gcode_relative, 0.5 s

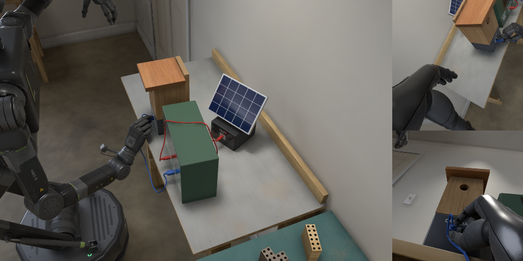R 442 -28 44, 78 62 -1, 8 -10 99, 0, tips 16 36 124, 17 58 126, 6 45 62, -10 42 56, -22 42 51. L 327 294 330, -6 8 -99, -86 51 9, 96, tips 15 12 123, 21 -106 124, 4 -106 125, -13 -107 122, -28 -104 102. Base. Camera 326 -1099 1049, 20 68 -71, 96 -28 0

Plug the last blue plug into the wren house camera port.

T1 G91 G1 X2.9 Y-0.9 Z-0.1 A0.0 B0.0 C0.0 S0.0
